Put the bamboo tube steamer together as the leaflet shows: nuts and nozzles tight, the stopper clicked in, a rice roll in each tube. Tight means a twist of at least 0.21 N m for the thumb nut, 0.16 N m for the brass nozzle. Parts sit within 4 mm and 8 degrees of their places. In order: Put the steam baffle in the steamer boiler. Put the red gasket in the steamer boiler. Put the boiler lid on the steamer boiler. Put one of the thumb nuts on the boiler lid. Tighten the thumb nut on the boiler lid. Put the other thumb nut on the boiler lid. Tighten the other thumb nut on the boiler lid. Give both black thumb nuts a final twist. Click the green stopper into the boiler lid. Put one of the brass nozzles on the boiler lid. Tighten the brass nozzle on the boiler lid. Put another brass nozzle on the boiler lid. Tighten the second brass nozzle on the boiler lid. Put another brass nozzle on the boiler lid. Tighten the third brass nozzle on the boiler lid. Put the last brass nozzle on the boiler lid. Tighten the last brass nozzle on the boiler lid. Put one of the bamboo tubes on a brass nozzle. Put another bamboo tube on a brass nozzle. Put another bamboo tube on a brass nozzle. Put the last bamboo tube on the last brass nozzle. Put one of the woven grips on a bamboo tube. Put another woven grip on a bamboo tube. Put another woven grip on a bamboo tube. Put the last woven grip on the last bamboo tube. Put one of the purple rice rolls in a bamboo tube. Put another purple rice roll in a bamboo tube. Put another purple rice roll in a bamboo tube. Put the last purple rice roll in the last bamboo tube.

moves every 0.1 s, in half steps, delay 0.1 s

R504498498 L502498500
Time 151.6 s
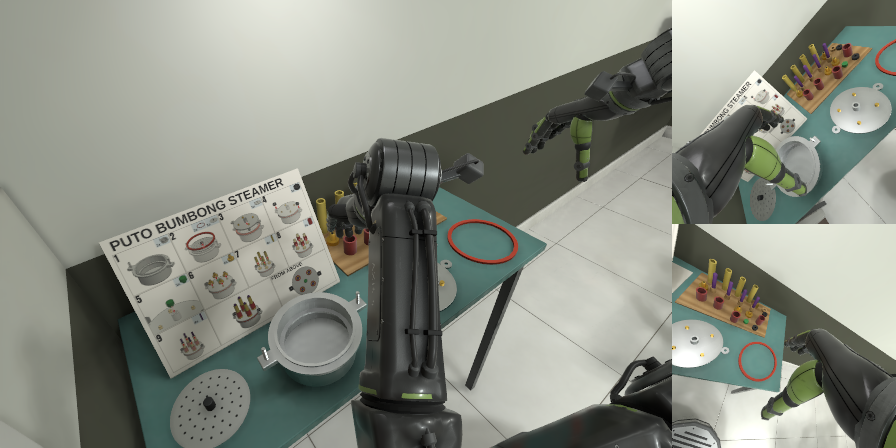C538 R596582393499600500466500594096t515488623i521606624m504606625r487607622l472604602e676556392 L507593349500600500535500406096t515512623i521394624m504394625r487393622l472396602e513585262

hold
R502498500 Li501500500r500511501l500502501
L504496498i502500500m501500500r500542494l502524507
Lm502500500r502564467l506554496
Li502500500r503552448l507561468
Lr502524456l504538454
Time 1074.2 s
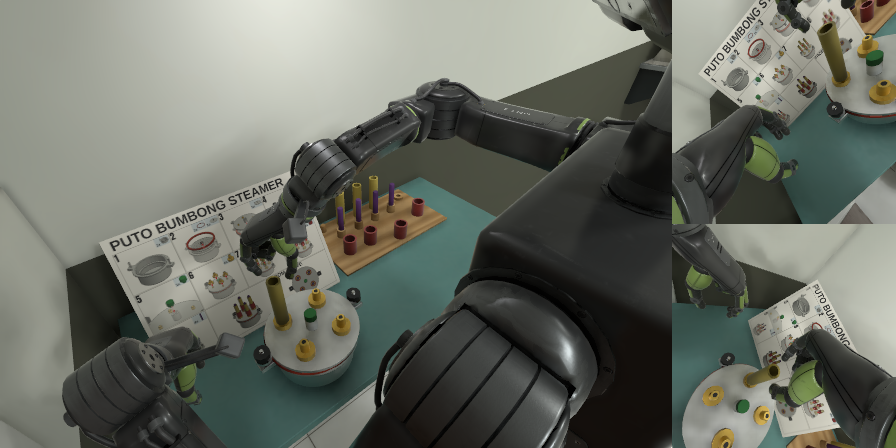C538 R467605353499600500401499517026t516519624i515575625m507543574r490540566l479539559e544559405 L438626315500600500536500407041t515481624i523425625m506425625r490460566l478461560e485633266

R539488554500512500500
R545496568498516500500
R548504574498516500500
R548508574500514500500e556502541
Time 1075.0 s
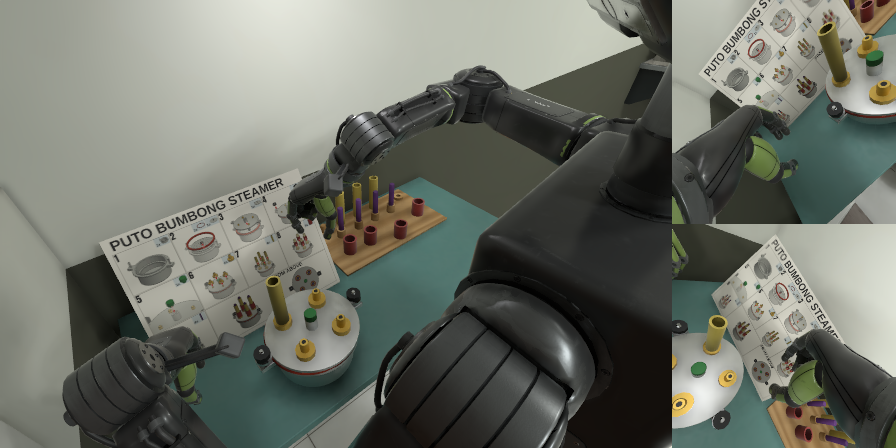C538 R483606380499600499407500536026t516519624i515575625m507543574r490540566l479539559e564559421 L438625315500600500536500407041t515481624i523425625m506425625r490460566l478461560e484634266

R546506574500514498500e559500525
R541508572500514498500
R537510572500514500500
R532516575500512500500
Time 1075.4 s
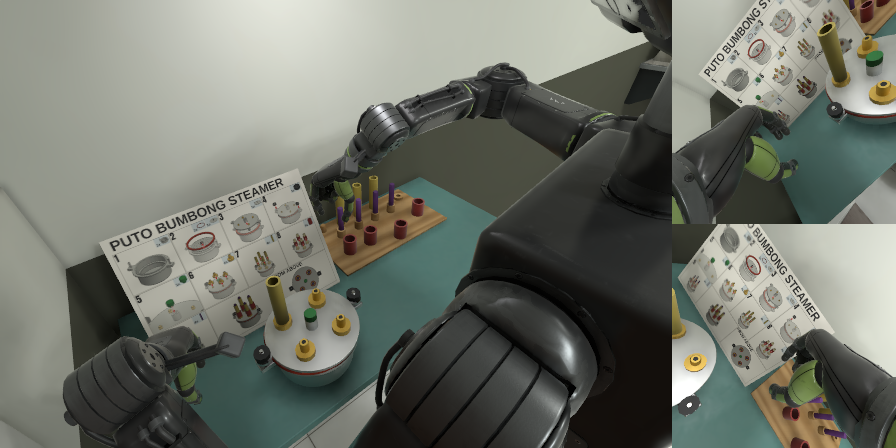C538 R492608396499600499412500547026t516519624i515575625m507543574r490540566l479539559e578559427 L438625315500600500536500407041t515481624i523425625m506425625r490460566l478461560e484634266

R526518577502510500500
R520520579502508500500
R518524581500508500500e536508506
R514524581500508500500
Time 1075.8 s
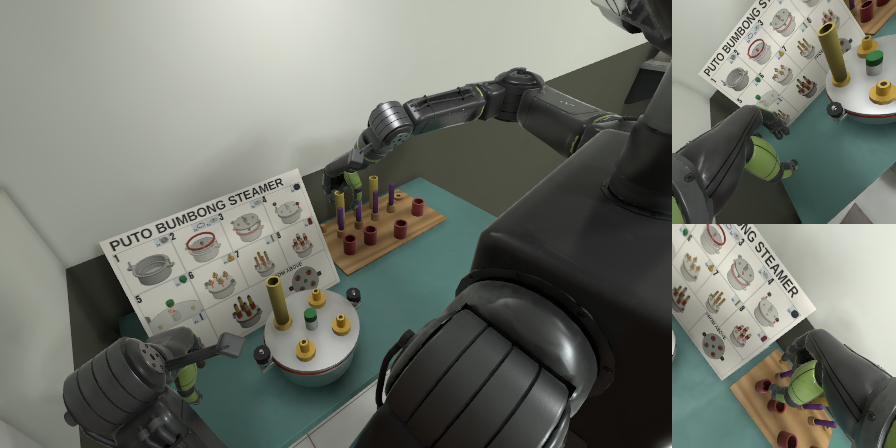C538 R497613413499600499415500553026t516519624i515575625m507543574r490540566l479539559e589563430 L438625315500600500536500407041t515481624i523425625m506425625r490460566l478461560e484634266

R512522580500508500500
R512520580500508500500
R512518578500508502500
R507518572500508502500
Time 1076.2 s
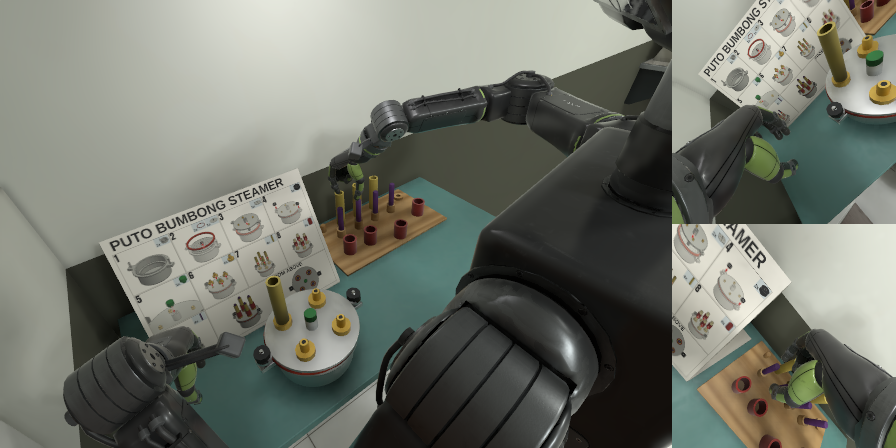C538 R499618431500600499418501558026t516519624i515575625m507543574r490540566l479539559e595565430 L438626315500600500536500407041t515481624i523425625m506425625r490460566l478461560e485633266

R501520566502506500500
R493516558502504500500
R488514547
R486514541
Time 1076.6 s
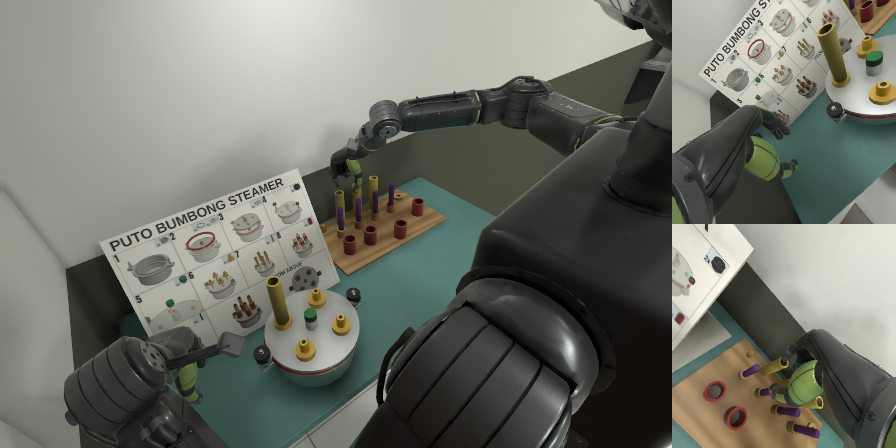C538 R499622445500600499421501561026t516519624i515575625m507543574r490540566l479539559e596568430 L438625315500600500536500407041t515481624i523425625m506425625r490460566l478461560e485633266

R484516537e478504497
R487516531
R491514522
R495514512
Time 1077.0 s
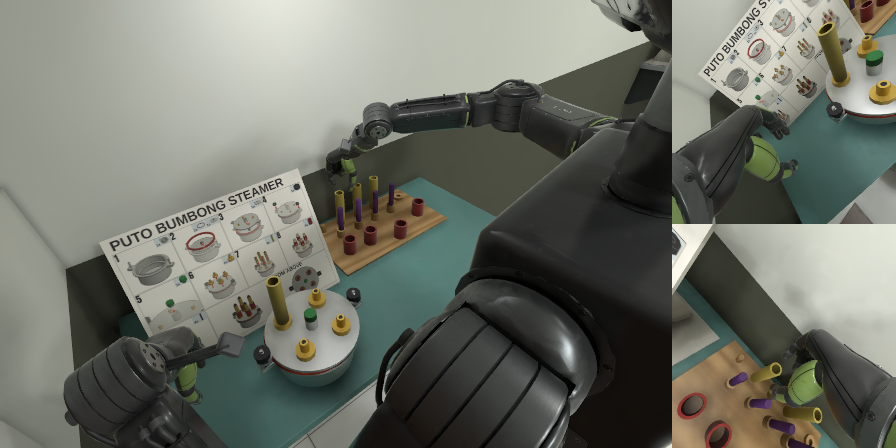C538 R495626452500600499421501561026t516519624i515575625m507543574r490540566l479539559e591569430 L438626315500600500536500407041t515481624i523425625m506425625r490460566l478461560e485633266

R496512506
R498510504
R500508502
R502504502
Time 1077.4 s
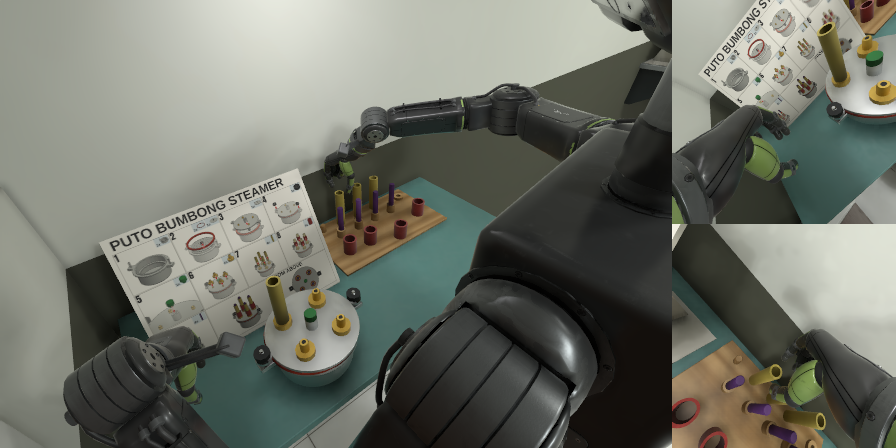C538 R494629454500600499421500561026t516519624i515575625m507543574r490540566l479539559e590571429 L438625315500600500536500407041t515481624i523425625m506425625r490460566l478461560e485633266

hold
hold
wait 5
R502502498
R500508500
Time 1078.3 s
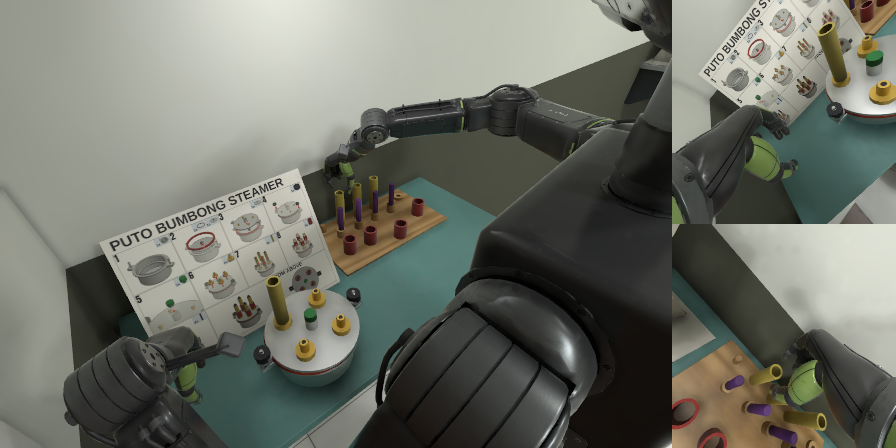C538 R494629454500600499421500561026t516519624i515575625m507543574r490540566l479539559e590571429 L438625315500600500536500407041t515481624i523425625m506425625r490460566l478461560e485633266

R498514500
R500516500
R502518500
R502518500
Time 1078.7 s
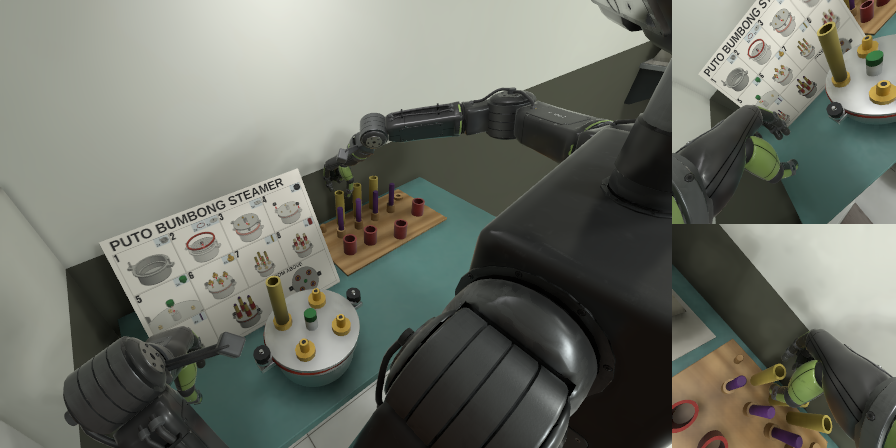C538 R494633454500600499421500561026t516519624i515575625m507543574r490540566l479539559e589573429 L438625315500600500536500407041t515481624i523425625m506425625r490460566l478461560e485633266

R502512498
R502506498
R502502500
R502500500
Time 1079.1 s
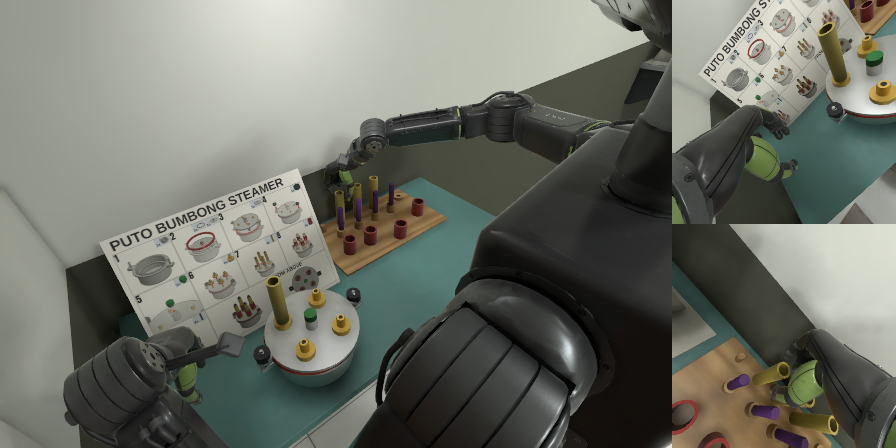C538 R494636455500600499421500561026t516519624i515575625m507543574r490540566l479539559e588574429 L438625315500600500536500407041t515481624i523425625m506425625r490460566l478461560e485633266

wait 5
R502498498
hold
hold
R502498498t500504500i500496500
hold
R502500498t499504500
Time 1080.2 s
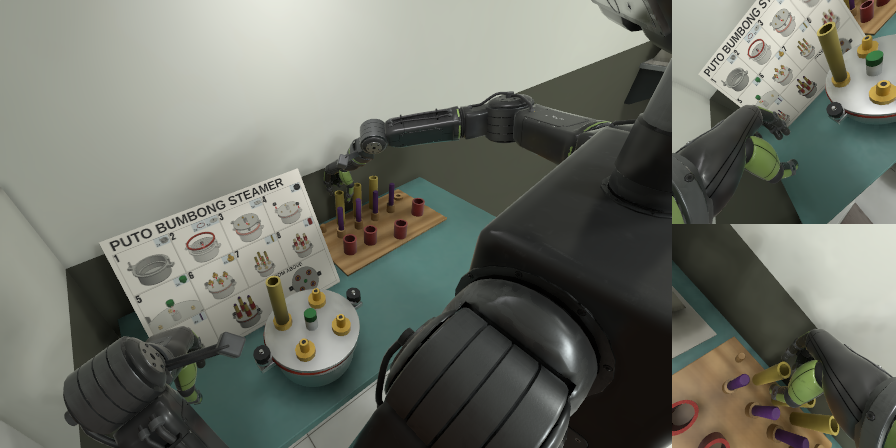C538 R494636454500600499421500561025t516519624i515575625m507543574r490540566l479539559e588574429 L438625315500600500536500407041t515481624i523425625m506425625r490460566l478461560e485633266

Rt500503500i500497500
R502498498t500501500i500499500
Rt500503500i500497500
Rt500503500i500497500
Rt500501500i500499500
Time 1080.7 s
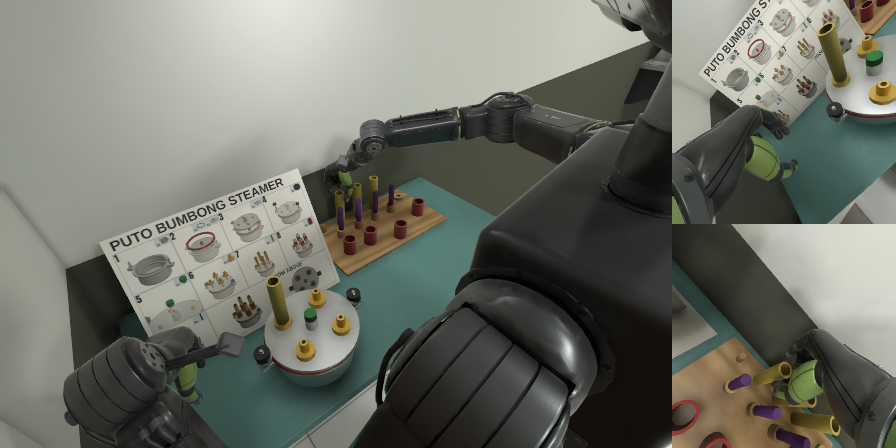C538 R494636454500600499421500561018t515524624i516570625m507543574r490540566l479539559e588575429 L438625315500600500536500407041t515481624i523425625m506425625r490460566l478461560e485633266

Rt500505499i500495499m500500499r500500499l500501499
Rt499503500i499496500m499500500r500500501l500501500
Ri499497500l500500501
Rt500499500i500501500m500500501r500500501l500500501
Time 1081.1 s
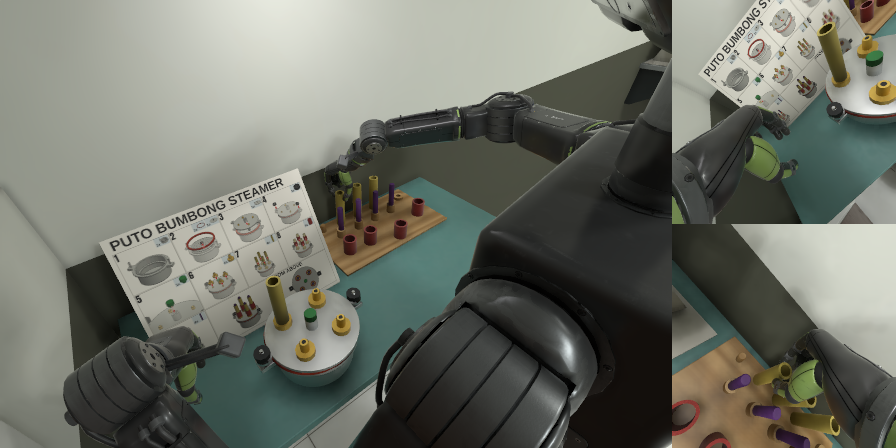C538 R494636454500600499421500561013t515527624i515567625m506543574r490540566l479539559e588575429 L438625315500600500536500407041t515481624i523425625m506425625r490460566l478461560e485633266

Rt501504499i501496499m500500499r500500498l500500499
Rt501503499i501497499m500500497r500500497l500500497
Rt500504499i500496499r500500497
Rm500500497r500500497l501500497
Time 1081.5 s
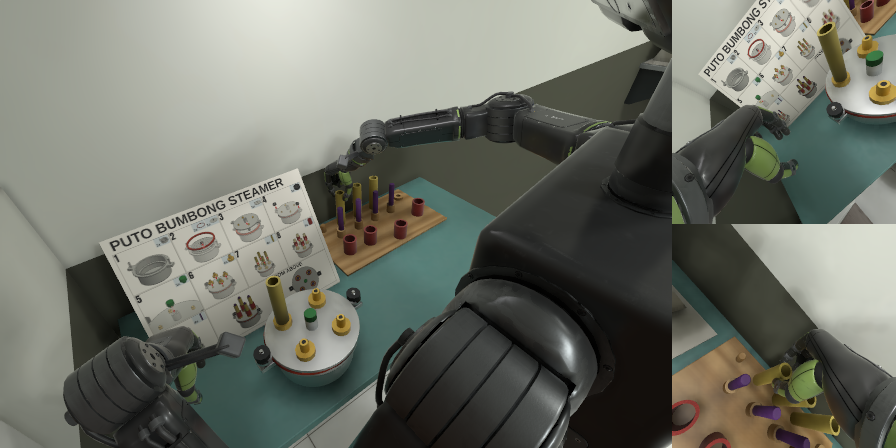C538 R494636454500600499421500561012t515528624i516566625m506543572r490540564l479539558e588575429 L438625315500600500536500407041t515481624i523425625m506425625r490460566l478461560e485633266

Rm500500497r500500497
Rt500504500m500500497l500501498
Rm500500497r500501498
Ri501497500m500501498r500501498l500501499
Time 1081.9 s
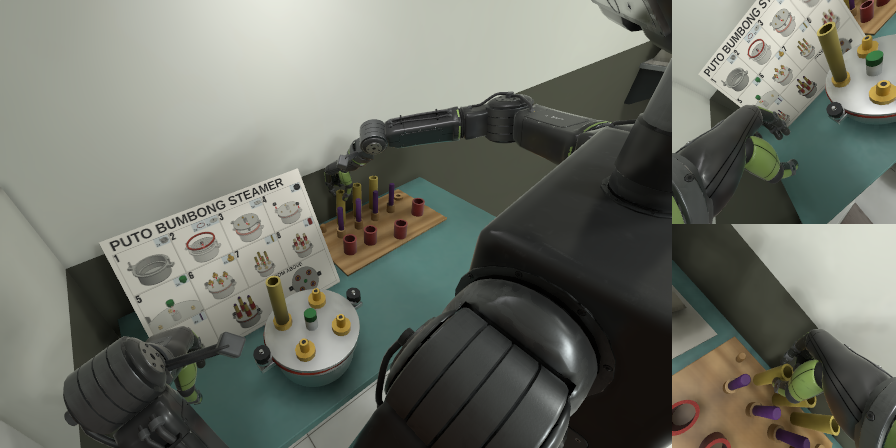C538 R494636454500600499421500561010t515529624i515565624m506543568r490540561l479540555e588575429 L438625315500600500536500407041t515481624i523425625m506425625r490460566l478461560e485633266

Rt501504499i501496499m500501498l500501498
Rt500504499i500495499r500501498
Rt500505499i500494499m500500499
Rm500500499
Rt501506499r500501499
Ri501494499m500501499l500500499
Rt501507498i501493498r500501499
Rt500507498m500500499
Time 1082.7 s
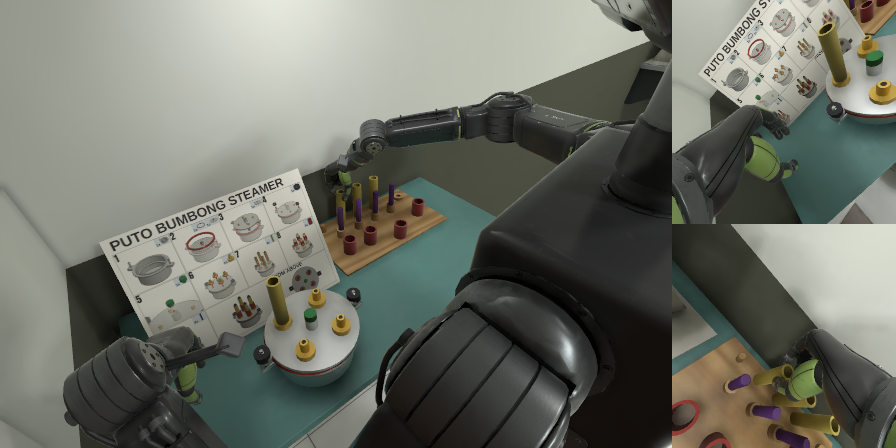C538 R494636454500600499421500561009t515530624i515564625m506545565r490543558l478541552e588575429 L438625315500600500536500407041t515481624i523425625m506425625r490460566l478461560e485633266

Ri501492498m500500499r500500499l500501499
Rt500506499i501494499
Rt500502500i500498500l501500500
Rt500499500i500501500m500500501r500500501l500499501
Rt500497500i500503500
hold
Ri500502500
Rt500498500m500499503r500500502l500500502
